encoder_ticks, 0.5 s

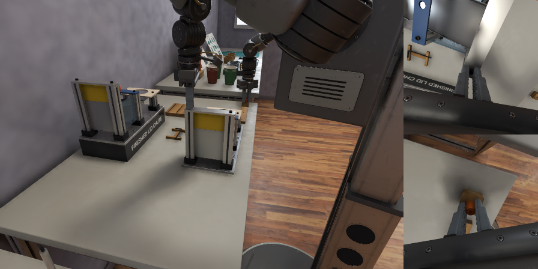R joints 86 60 -124 75 -53 6 -29, 474 -570 837, 0 -1 -100, -68 -74 0, 17. L joints 118 5 -124 120 -50 10 -134, 418 79 1031, 0 0 -100, -44 90 0, 9. Torso joints 805. Base. Camera 14 666 1301, 46 -75 -47, -85 -53 1
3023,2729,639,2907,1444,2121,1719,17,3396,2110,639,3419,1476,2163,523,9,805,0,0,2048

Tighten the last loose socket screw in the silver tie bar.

3023,2729,639,2907,1444,2121,1719,0,3412,2100,616,3420,1504,2169,161,0,805,0,0,2048
